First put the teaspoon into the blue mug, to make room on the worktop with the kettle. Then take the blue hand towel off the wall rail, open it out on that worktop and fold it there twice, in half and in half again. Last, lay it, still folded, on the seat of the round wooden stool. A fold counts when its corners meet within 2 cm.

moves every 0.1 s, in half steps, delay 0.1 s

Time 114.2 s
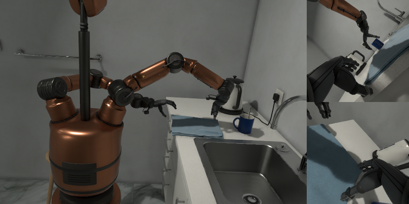C521 R599653611492599490509510599080t513493604i518586605m504586605r489586602e535580606 L538660636570571509430571492066t513500604i518421605m503422605r489421602e418623653

R515522560494502504500
R511528546
R509530535499500502500
R506528519
R503526503500500500500
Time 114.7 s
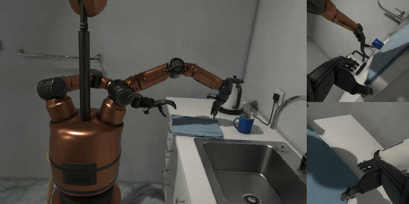C521 R603659626488598486510515598080t513493604i518586605m504586605r489586602e537589613 L538660636570571509430571492066t513500604i518421605m503422605r489421602e418623653

R499520491
R499510485
R498504480
R499502478
R500500477
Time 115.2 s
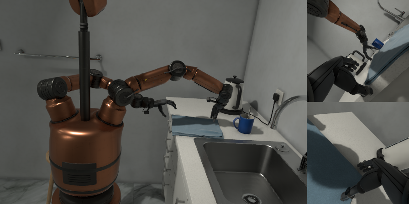C521 R603664624488598486510515598080t513493604i518586605m504586605r489586602e538591612 L538660636570571509430571492066t513500604i518421605m503422605r489421602e418623653

R500498477
R498498476
R498498476
R498500476
R498500476
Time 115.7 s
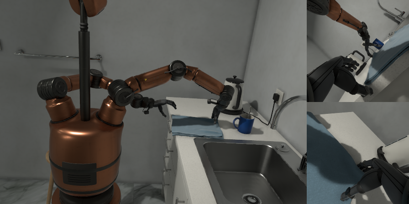C521 R603664618488598486510515598080t513493604i518586605m504586605r490586602e539591610 L538660636570571509430571492066t513500604i518421605m503422605r489421602e418623653

R498500476
R500498477
hold
R499500496
hold
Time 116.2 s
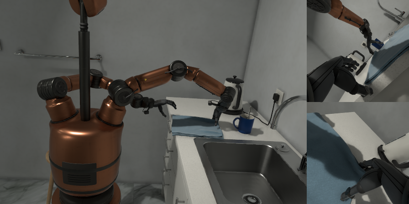C521 R603664613488598486510515598080t513493604i518586605m504586605r489586602e539590607 L538660636570571509430571492066t513500604i518421605m503422605r489421602e418623653

hold
R499480497
R498460493501500498500t500506500i500494500m500494500r500495500
R497454478503498497500t500512500i500488500m500488500r500488500
R496460463506498494500t500511500i500489500m500488500r500489500
